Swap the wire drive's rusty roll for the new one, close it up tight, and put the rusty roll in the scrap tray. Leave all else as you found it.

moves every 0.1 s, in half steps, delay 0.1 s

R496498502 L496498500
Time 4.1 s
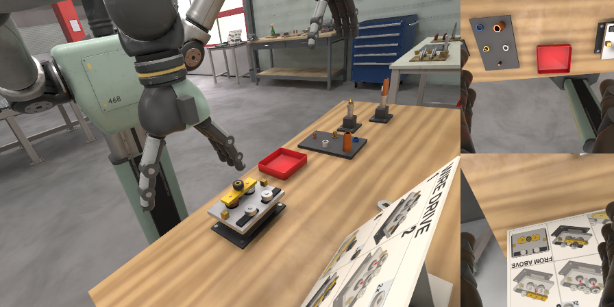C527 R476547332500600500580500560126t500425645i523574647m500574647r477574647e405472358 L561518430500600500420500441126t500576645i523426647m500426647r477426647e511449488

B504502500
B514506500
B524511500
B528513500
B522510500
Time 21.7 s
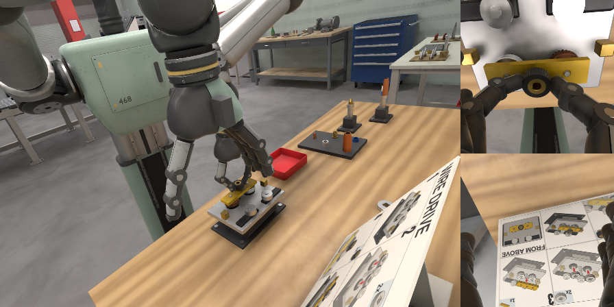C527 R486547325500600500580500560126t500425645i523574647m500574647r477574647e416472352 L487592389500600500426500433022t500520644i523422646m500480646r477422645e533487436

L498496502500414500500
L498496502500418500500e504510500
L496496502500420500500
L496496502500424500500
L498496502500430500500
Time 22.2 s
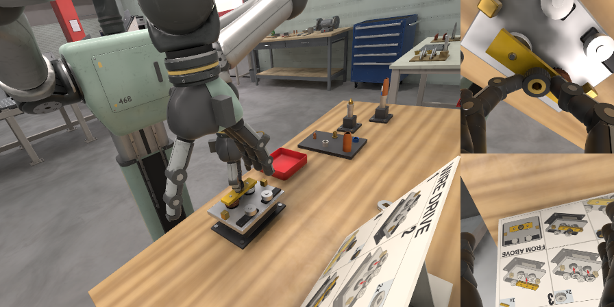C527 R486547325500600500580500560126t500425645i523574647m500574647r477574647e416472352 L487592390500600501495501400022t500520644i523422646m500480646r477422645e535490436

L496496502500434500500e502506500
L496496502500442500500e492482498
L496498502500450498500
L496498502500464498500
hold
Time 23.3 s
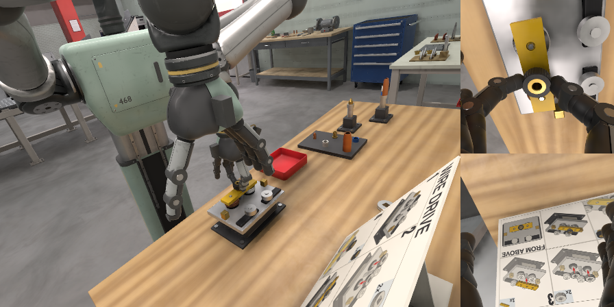C527 R486547325500600500580500560126t500425645i523574647m500574647r477574647e416472352 L487592390500600500555500417022t500521644i523422646m500481646r477422645e535490437

L496496500500444500500
L496496500500436500500e502506500
L496496500500428500500e498490500
L496496500500424500500e494484498
L496496500500422500500
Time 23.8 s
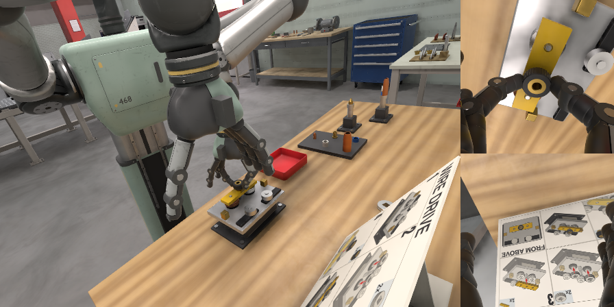C527 R486547326500600500580500560126t500425645i523574647m500574647r477574647e416472352 L487592390500600500591500459022t500520644i523422646m500480646r477422645e535491437

L498496500500418500500
L498496500500414500500e502508500
L496496500500412498500e500498498
L496496500500412498500e494486496
L498496500500414500500
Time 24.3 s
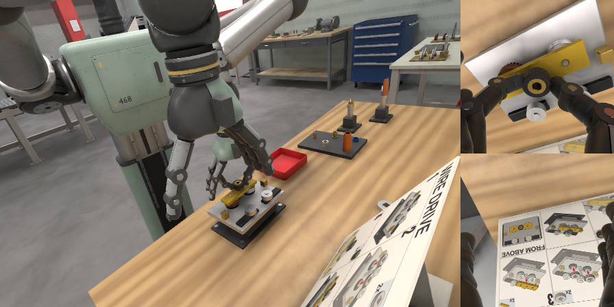C527 R486547326500600500580500560126t500425645i523574647m500574647r477574647e416472352 L487592390500600500594500534022t500521644i523422646m500481646r477422645e535491437

L498494498500416500500
L498494498500416500500e502508500
L498496500500420498500
L498494500500422498500e494486498
L498494500500426500500e494484500
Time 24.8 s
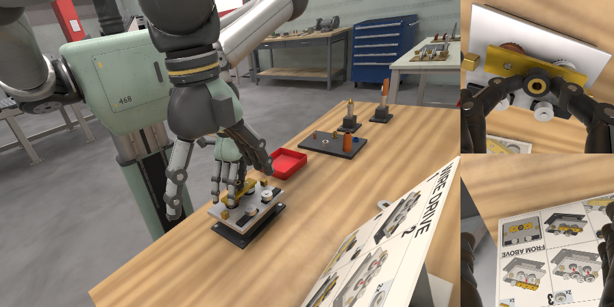C527 R486547326500600500580500560126t500425645i523574647m500574647r477574647e417472352 L487592390500600500542500591022t500521644i523422646m500481646r477422645e535492437

L498496500500434500500
L498494500500438500500
L500494500500446498500
L500496500500456498500
L498496500500474500500e500498500
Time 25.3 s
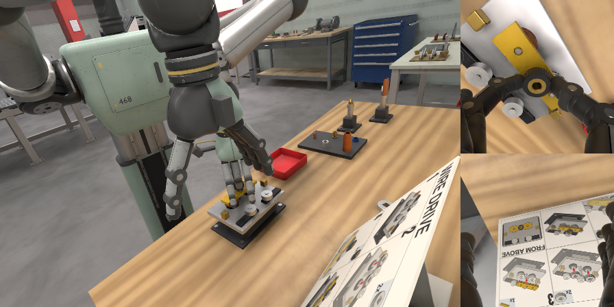C527 R486547325500600500580500560126t500425645i523574647m500574647r477574647e417472352 L487592390500600500483500598022t500521644i523422646m500481646r477422645e535492437

hold
hold
hold
Lt500483494m500525490
Lt500499500m500501500
Lt500501500m500499500
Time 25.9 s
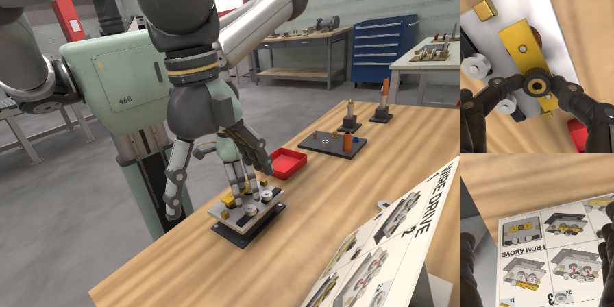C527 R486547325500600500580500560126t500425645i523574647m500574647r477574647e417472352 L487592390500600500471500596023t500521644i523422646m500480646r477422645e535491437

L500496500
Lt500500499
Lt500500499m500500499
Lt500503499i500498499m500495500r500498499
Lt500504500i500487493r500487493
Lt500505500i500486492r500484491
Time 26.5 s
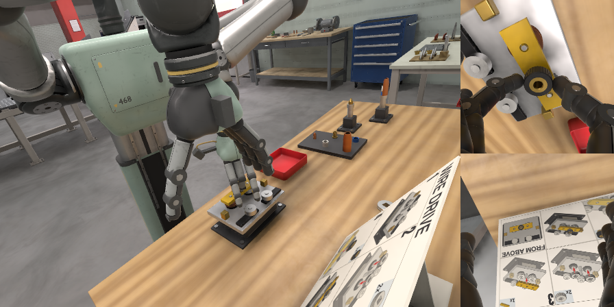C527 R486547325500600500580500560126t500425645i523574647m500574647r477574647e417472352 L487592389500600500471500596030t500525644i523422645m500478646r477422645e535491437

Lt500503501i500486492r500485491
Li500488492r500488491
Li500490492r500491493
Li500493494m500499501r500494495
Lr500496497
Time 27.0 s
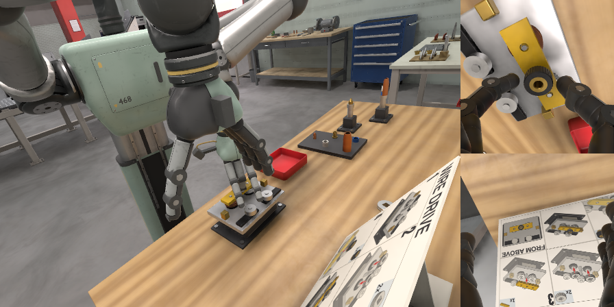C527 R486547325500600500580500560126t500425645i523574647m500574647r477574647e417472352 L487592389500600500472500596038t500529645i523402633m500474646r477401633e535491437

hold
Li500496496
Li500497497
L496500502i500497497
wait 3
L498498502500522500500
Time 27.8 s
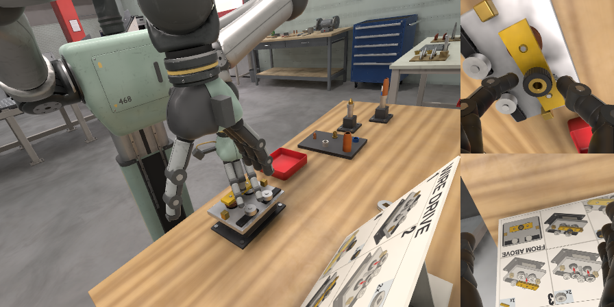C527 R486547325500600500580500560126t500425645i523574647m500574647r477574647e417472352 L487592389500600500472500596039t500529645i523400631m500473647r477398629e535491437

L498498502500546500500
L498500500498572500500
L498500500498592500500e494486498
L500498502500602498500
L498496502500604498500
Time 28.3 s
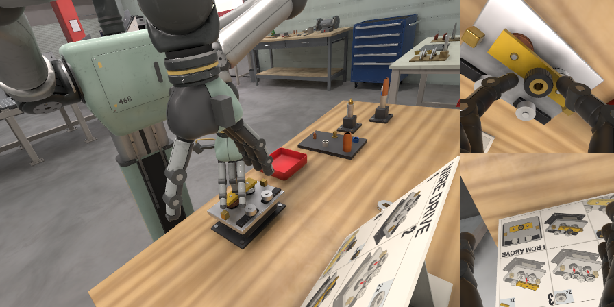C527 R486547325500600500580500560126t500425645i523574647m500574647r477574647e417472352 L487592389500600500521500598039t500529645i523400631m500473647r477398629e535489437

L498500502500604500500e492484498
L498498500500602500500
L498498502500600500500
L498498502500602500500
L498498502500602500500e490482496
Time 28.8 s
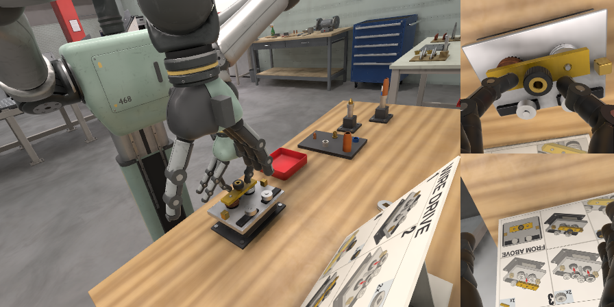C527 R486547325500600500580500560126t500425645i523574647m500574647r477574647e417472352 L487592389500600500593500538039t500529645i523400631m500473647r477398629e533485436

L498498502500604500500
L498498500500604500500
L498500500500604500500e488484496
L498500500500602500500
L498498502500600500500
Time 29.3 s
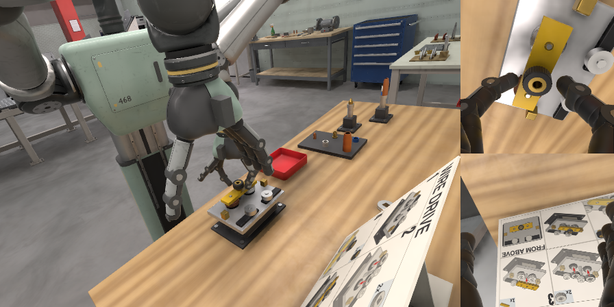C527 R486547325500600500580500560126t500425645i523574647m500574647r477574647e417472352 L487592389500600500583500445039t500529645i523400631m500473647r477398629e530480436

L498498502500602500500e488482496
L498498502498602500500
L498498502498602500500
L498500500500602500500e486484496
L500498500500602500500
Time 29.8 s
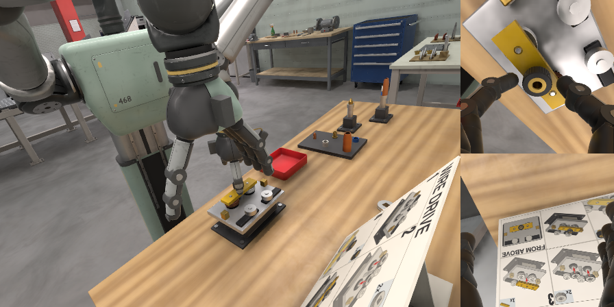C527 R486547325500600500580500560126t500425645i523574647m500574647r477574647e417472352 L487592390500600500502500400039t500529645i523400631m500473647r477398629e527476435

L498498502500602500500e496496498
L498498502500602500500e504506498
L498500502500602500500
L498498502500602500500
L498498502500604500500e502504500
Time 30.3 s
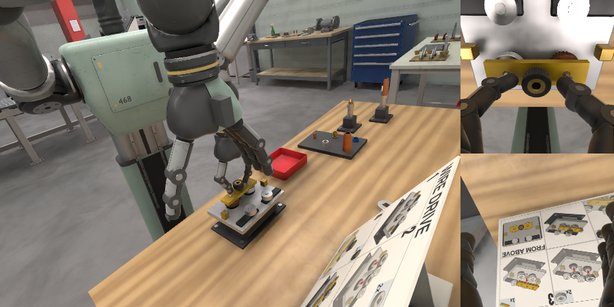C527 R486547325500600500580500560126t500425645i523574647m500574647r477574647e417472352 L487592389500600501420500440039t500529645i523400631m500473647r477398629e525474435

L498498502498602500500
L498500502498602500500
L500498500500604500500
L498498502500598500500
L498498502500582500500
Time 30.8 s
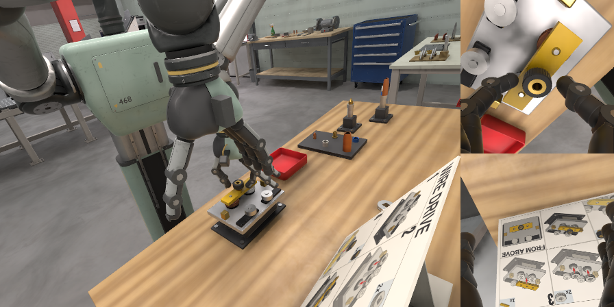C527 R486547325500600500580500560126t500425645i523574647m500574647r477574647e417472352 L487592389500600500405500533039t500529645i523400631m500473647r477398629e524472435

L498498502500558500500
L498500500500530500500
hold
hold
L498498502500500500500
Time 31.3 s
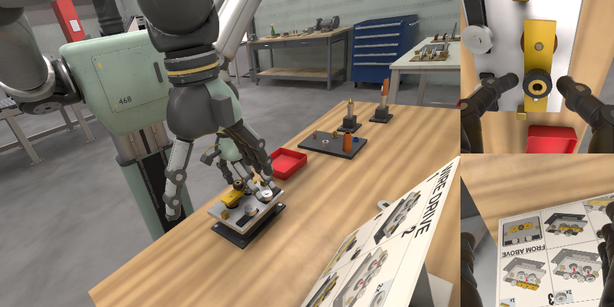C527 R486547325500600500580500560126t500425645i523574647m500574647r477574647e417472352 L487592389500600500430500571039t500529645i523400631m500473647r477398629e522470434

hold
Lt500498500i500498498m500503500
Lt500495500m500506500
Lt500495500
Lt500495500i500497497m500506500
Lt500495500m500506500
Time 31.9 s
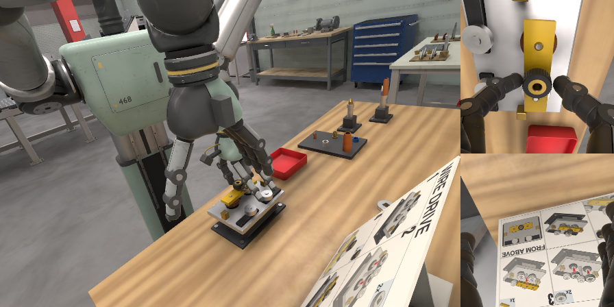C527 R486547325500600500580500560126t500425645i523574647m500574647r477574647e417472352 L487592389500600500430500571030t500525645i523401632m500478647r477398629e522470434

Lt500495500m500501500
Lt500494498i500497497m500510496
Lt500482493i500499499m500529487r500503502
Lt500472486i500502502m500543474r500506505
Lt500469483i500505504m500546469r500506505
L498498502500496500500t500468483i500506504m500546469r500506505
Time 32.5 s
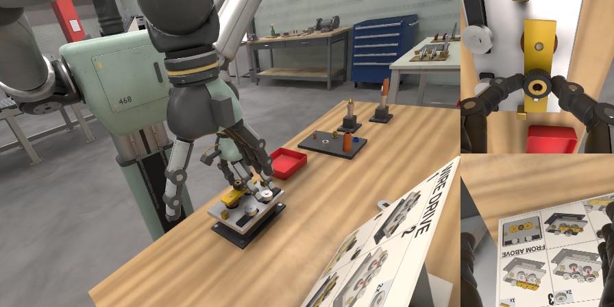C527 R486547325500600500580500560126t500425645i523574647m500574647r477574647e417472352 L487592389500600500430500571022t500521645i523403634m500481646r477402633e522470434

L498496502500478500500t500469484i500506504m500546470r500506505e498500498
L498496502500456500500i500505504r500507505
L498496502500428500500i500507504r500507504
L498496502500408500500
L498496502500400500500r500505503
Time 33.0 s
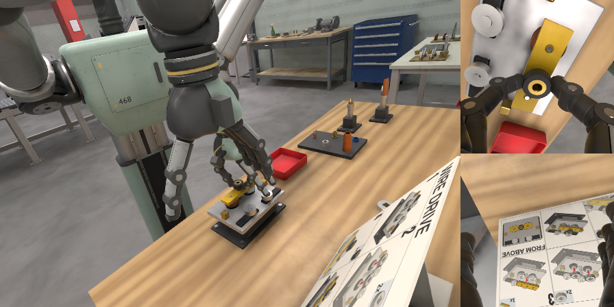C527 R486547325500600500580500560126t500425645i523574647m500574647r477574647e417472352 L487592389500600500407500537022t500521644i523413641m500481646r477412640e523471435

L498496502500396500500i500504502r500507504e512516500
L498496502500396500500i500505502
L498496502500394500500
L498496502500396500500i500504502r500502501
L496496502500396500500e510516500
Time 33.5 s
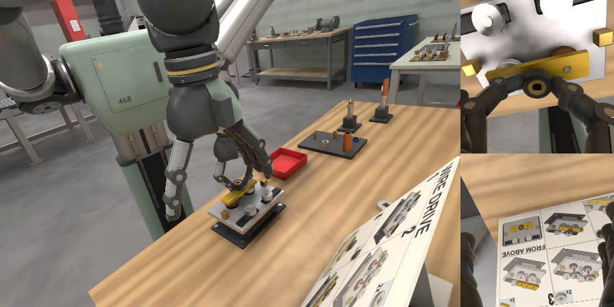C527 R486547325500600500580500560126t500425645i523574647m500574647r477574647e416472352 L487592389500600500417500445022t500521644i523420644m500481646r477419644e527476435

L496496502500396500500
L496496502500398500500
L496496502500396500500
L496496500500396500500e510516502
L496496500500396500500
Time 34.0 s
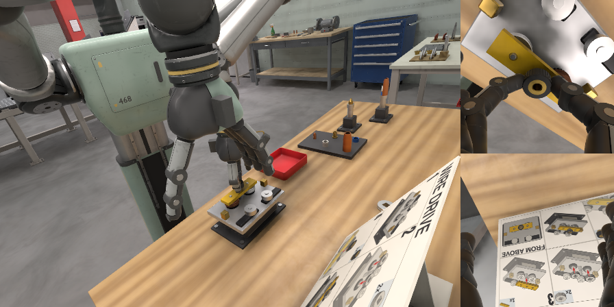C527 R486547325500600500580500560126t500425645i523574647m500574647r477574647e416472352 L488592390500600501499501400022t500521644i523422645m500481646r477419644e531481436

L496496500500398500500
L496496500498398500500e508514502
L496494500498398500500
L496494500500398500500
L496496500500396500500
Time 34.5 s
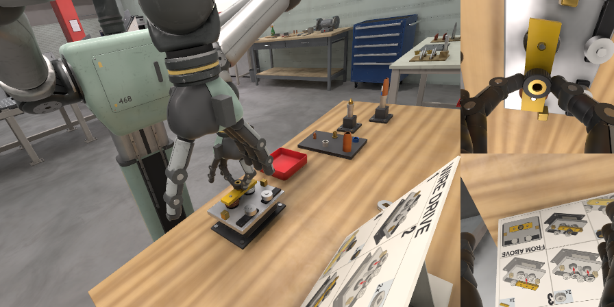C527 R486547326500600500580500560126t500425645i523574647m500574647r477574647e416472352 L487592390499600500582500442022t500521644i523422645m500481646r477420644e533486437

L496496500500394498500e504512498
L498494500500398498500
L498494500500398500500
L498496500500398500500e504512500
L498496500500396500500
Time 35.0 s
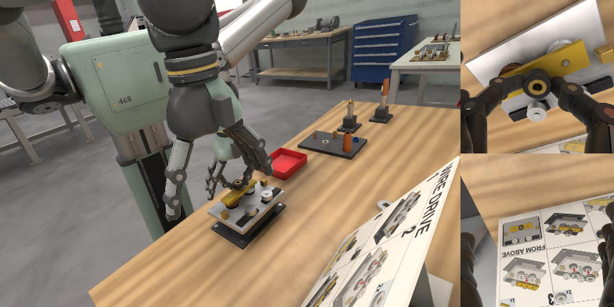C527 R486547325500600500580500560126t500425645i523574647m500574647r477574647e416472352 L487592390499600500594501535022t500521644i523422645m500481646r477420644e535490437

L498496500500396498500e498494498
L498496500500396498500e494488496
L498496500500396500500
L500494500500396500500
L500496500500400500500e504512500
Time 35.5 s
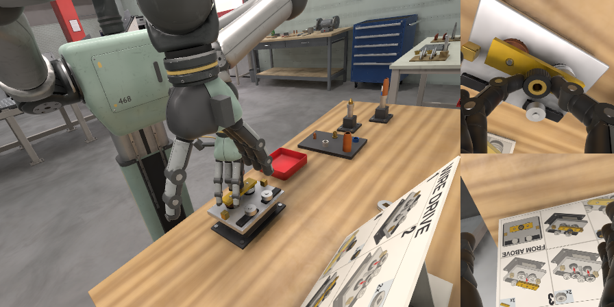C527 R486547325500600500580500560126t500425645i523574647m500574647r477574647e417472352 L487592390500600500524500597022t500521644i523422645m500481646r477420644e535491437

L498496500500418500500
L498494500500440498500
L500496500500468498500
L500496500500490500500
hold
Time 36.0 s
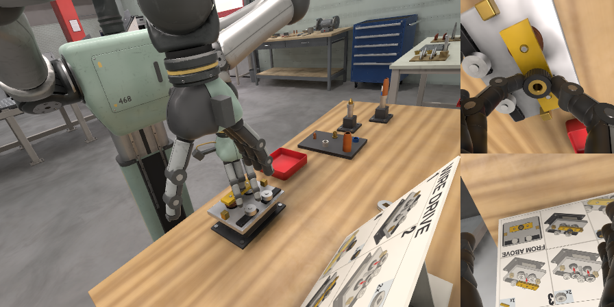C527 R486547325500600500580500560126t500425645i523574647m500574647r477574647e416472352 L487592389500600500468500595022t500521644i523422645m500481646r477420644e536494437

L500496502500500500500
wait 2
Lt500476489m500537480r500501500
Lt500491497m500514495
Lt500501500m500500501r500499500
Lm500499500r500499500
L498496502
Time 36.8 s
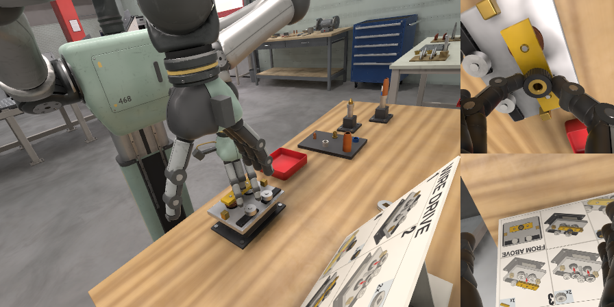C527 R486547325500600500580500560126t500425645i523574647m500574647r477574647e417472352 L487592389500600500468500595025t500523645i523422645m500480647r477420644e536494437

Lt500500499m500500499
Lt500502499m500498499
Lt500506500i500492496m500494500r500493496
Lt500507500i500486492m500494500r500488493
Lt500504500i500483489m500496500r500484489
L498500502500504500500t500501501i500487491r500486490
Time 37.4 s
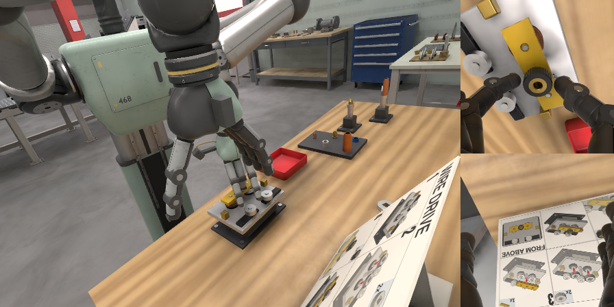C527 R486547325500600500580500560126t500425645i523574647m500574647r477574647e417472352 L487592389500600500468500595036t500528644i523415642m500474647r477413641e536493437

L498500500500522500500i500489492r500490492
L498498500500544500500r500494495
L498498502500572500500i500495496e494486498
L498498502500594500500r500497497
L498498502500602500500
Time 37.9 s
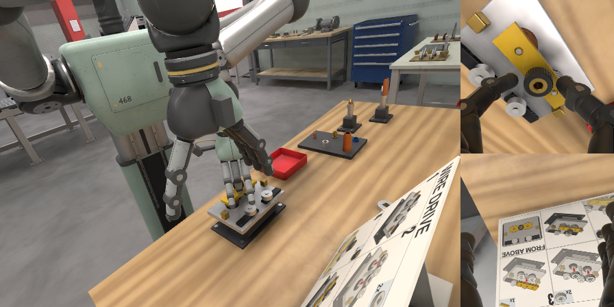C527 R486547325500600500580500560126t500425645i523574647m500574647r477574647e416472352 L487592389500600500500500600039t500529645i523399631m500473647r477400631e536492437

L498498502500606500500e492484498
L498498502500606500500
L498498500500604500500r500496497
L498498502500604500500e492484496
L500498502500602500500r500498498
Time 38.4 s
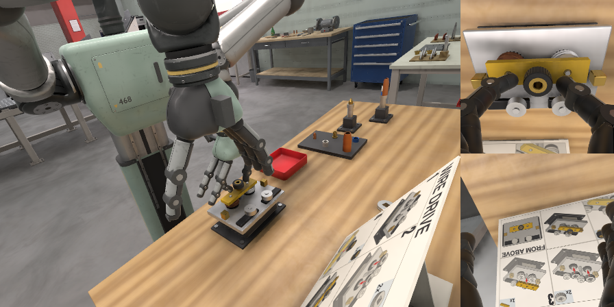C527 R486547325500600500580500560126t500425645i523574647m500574647r477574647e417472352 L487592389500600500583500556038t500529645i523398630m500473647r477399631e534488437

L498498502500604500500
L498500502500604500500e490484496
L498498500498602500500
L498498500498602500500
L498498502500604500500e490486496
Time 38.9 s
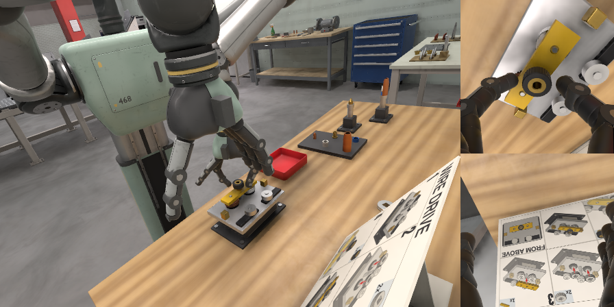C527 R486547325500600500580500560126t500425645i523574647m500574647r477574647e417472352 L487592390500600500593500464038t500529645i523398629m500473647r477397629e532483436

L500500502500604500500
L498498500500604500500e488482496
L498498502500604500500
L496498502500604500500
L498500502498602500500e486482496
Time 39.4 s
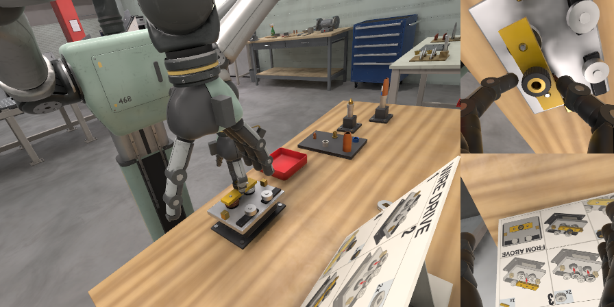C527 R486547325500600500580500560126t500425645i523574647m500574647r477574647e417472352 L487592390499600500521501402038t500529645i523398629m500473647r477397629e529478436

L498498500498604500500
L498498500500606500500
L498498502500604500500
L498500502500602500500
L498498502500602500500e498502498
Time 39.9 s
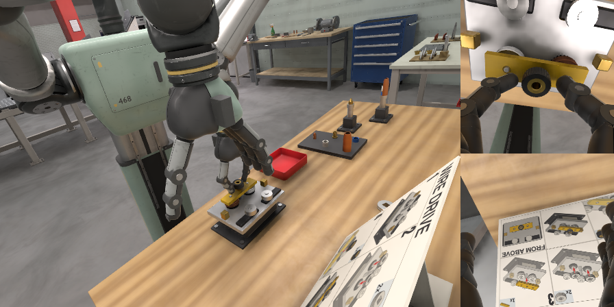C527 R486547325500600500580500560126t500425645i523574647m500574647r477574647e417472352 L487592389500600500431500428038t500529645i523398629m500473647r477397629e526474435

L498498502500604500500
L500498502500604500500
L498498500500604500500e502504498
L498500500500604500500
L498500502500600500500
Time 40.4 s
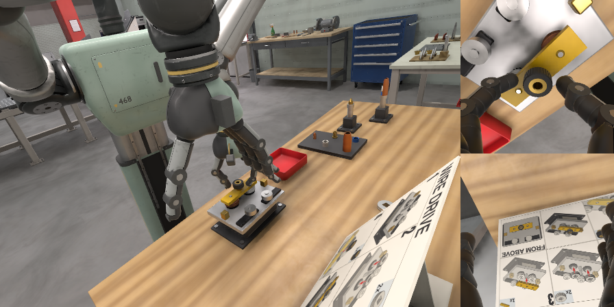C527 R486547325500600500580500560126t500425645i523574647m500574647r477574647e417472352 L487592389500600501401500517038t500529645i523398629m500473647r477397629e525473435

L500498502498582500500
L498498502500560500500
L498498502500532500500
hold
hold
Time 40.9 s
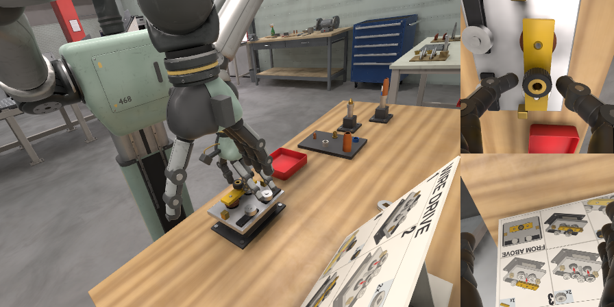C527 R486547325500600500580500560126t500425645i523574647m500574647r477574647e417472352 L487592389500600500432500574038t500529645i523398629m500473647r477397629e523471435

Lt500497500m500502500
Lt500494500m500505500
hold
Lt500494500m500505500
Lt500494500m500505500
Lt500499500m500505500
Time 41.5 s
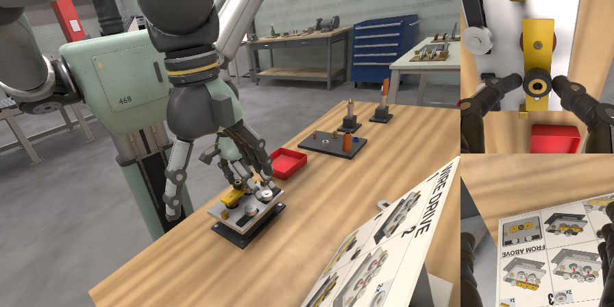C527 R486547325500600500580500560126t500425645i523574647m500574647r477574647e417472352 L487592389500600500432500574028t500524645i523398629m500478647r477397629e523471435

Lt500493498m500508498r500501501
Lt500481492i500504503m500526488r500505504
Lt500470485i500506505m500541476r500506505
Lt500467482i500506505m500544471r500506505
L498498500500496500500i500506505m500544472r500506505
L498498500500478500500i500506505r500506505
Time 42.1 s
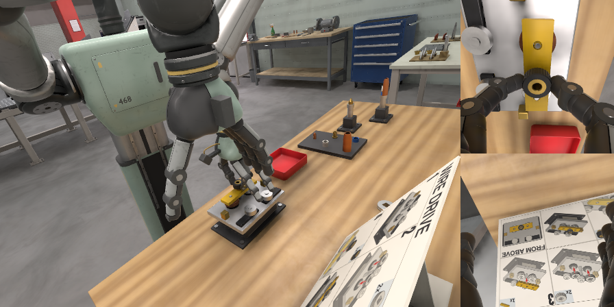C527 R486547325500600500580500560126t500425645i523574647m500574647r477574647e417472352 L487592389500600500432500574022t500520645i523403634m500481646r477403633e523471435

L498496500500456500500i500507505r500507505
L498496500500428500500i500506504r500507504
L498496500500408500500
L498496500500398500500i500504502r500505503
L498496502500398500500i500504502r500507504e510516500
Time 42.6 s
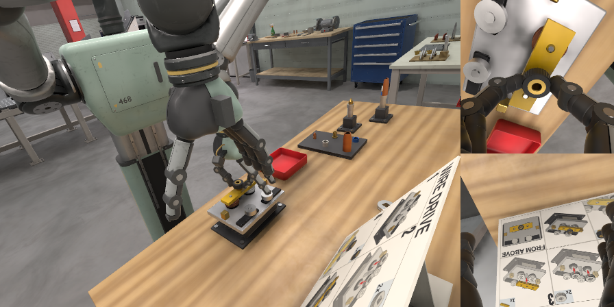C527 R486547325500600500580500560126t500425645i523574647m500574647r477574647e417472352 L487592389500600500405500531022t500520644i523411640m500481646r477413640e526474435

L498496502500396500500i500504502
L498496502500394500500i500505502
L498496502500394500500
L498496502500396500500i500505502r500502501e508514500
L498496502500396500500
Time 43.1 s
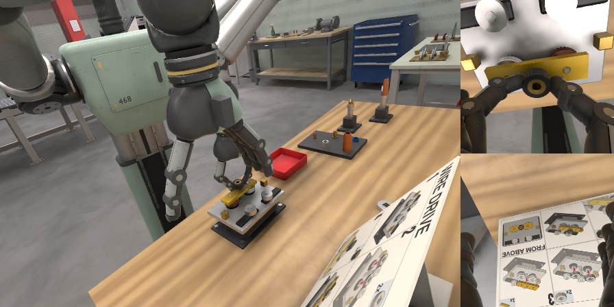C527 R486547325500600500580500560126t500425645i523574647m500574647r477574647e416472352 L487592389500600500421500439022t500520644i523419643m500481646r477419644e530479436

L498496502500396500500
L498496502500396500500
L498496502500396500500e508516502
L498496502500394500500
L496496502500396500500
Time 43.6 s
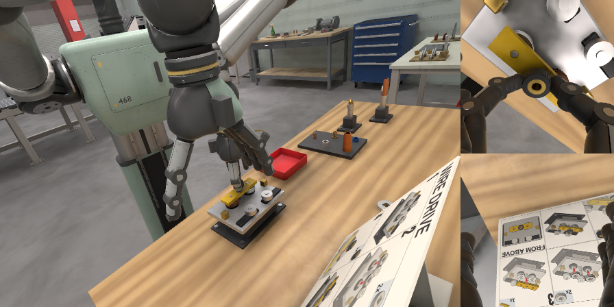C527 R486547325500600500580500560126t500425645i523574647m500574647r477574647e416472352 L487592389499600500507501400022t500520644i523421644m500481646r477420645e532484436

L496496502500394500500e506516500
L496494502500398498500
L496494502500396498500
L498496500500396500500
L498494500498394500500e506514502
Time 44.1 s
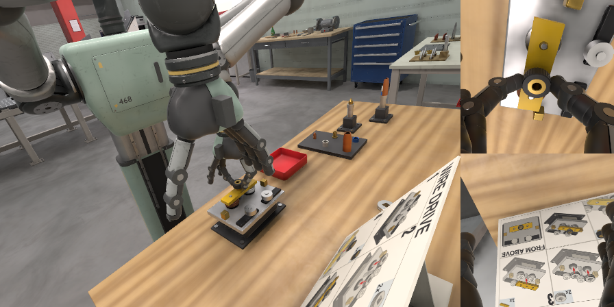C527 R486547325500600500580500560126t500425645i523574647m500574647r477574647e416472352 L487592390500600500586500449022t500520644i523421644m500481646r477420645e534488437

L496494502498396500500
L496496500500396500500e500504498
L496494500502398500500e494488496
L498494500500394498500e494490496
L498494500500394498500
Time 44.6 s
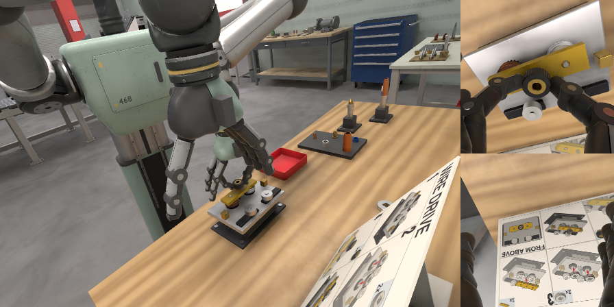C527 R487547325500600500580500560126t500425645i523574647m500574647r477574647e416472352 L487592390499600500590500543022t500520644i523421644m500481646r477420645e535490437

L498494500500396500500
L498494500500396500500e496492498
L498494500500396500500e492482498
L498494500500400498500
L498494500500418498500
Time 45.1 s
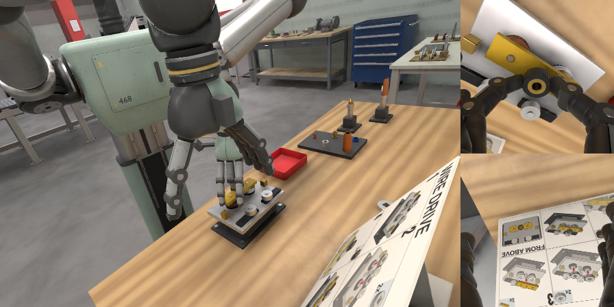C527 R486547326500600500580500560126t500425645i523574647m500574647r477574647e416472352 L487592390500600500514500599022t500520644i523421644m500481646r477420645e535490437

L498494500500442500500
L498494500500468500500
hold
hold
Lt500475489m500536481
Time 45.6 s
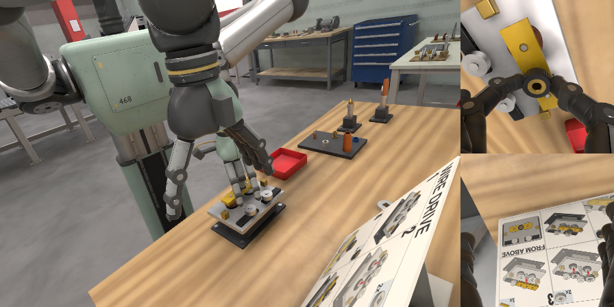C527 R486547325500600500580500560126t500425645i523574647m500574647r477574647e417472352 L487592390500600500468500595022t500520644i523421644m500481646r477420645e536492437

Lt500491497m500514495
Lt500501500m500500501
L498494500500500500500m500499500
Lt500500499
L498498502m500500499
Lt500501499m500497499
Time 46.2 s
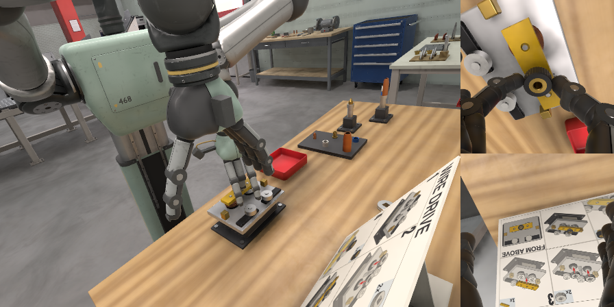C527 R486547325500600500580500560126t500425645i523574647m500574647r477574647e417472352 L487591389500600500468500595027t500524645i523421644m500479646r477420645e536492437

Lt500505500i500492496m500494500r500492496
Lt500506500i500484491r500487492
Lt500504500i500484490r500487492
L498498502500504500500i500486490r500488492
L498498502500522500500i500491493r500489492e496492498
L498500502500544500500r500492493
